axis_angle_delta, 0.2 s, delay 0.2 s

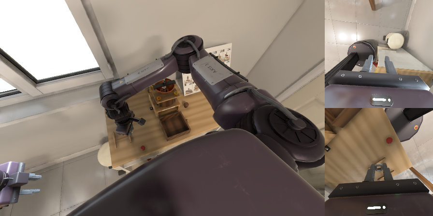R 417 -29 123, 0 0 -100, -75 67 0, 22. L 365 340 212, 1 0 -100, 98 -17 1, 35. Base. Head -33 56. Camera 115 -36 713, 47 -30 -83, -54 -84 0

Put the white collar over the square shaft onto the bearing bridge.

right position: 3.1 -7.1 4.6; rotation: 0.00 0.00 -1.00 16.6; gripper: 1.1
left position: 0.0 0.0 0.0; rotation: 0.99 0.00 -0.13 0.1
base: 0.0 0.0 0.0
